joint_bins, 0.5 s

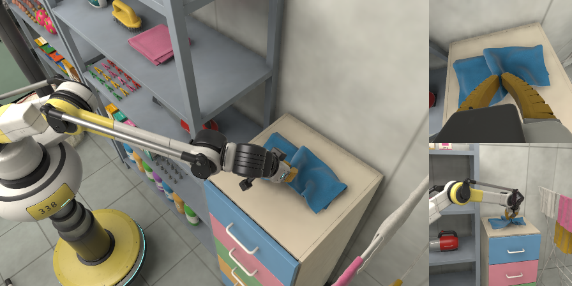R joints -32 66 104 34 69 -62, 691 581 1076, 2 63 -78, 100 -3 0, 4. Torso joints 215. Camera 1016 84 1927, -51 37 -78, 67 74 -8

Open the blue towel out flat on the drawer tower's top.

129 137 137 149 126 115 13 128
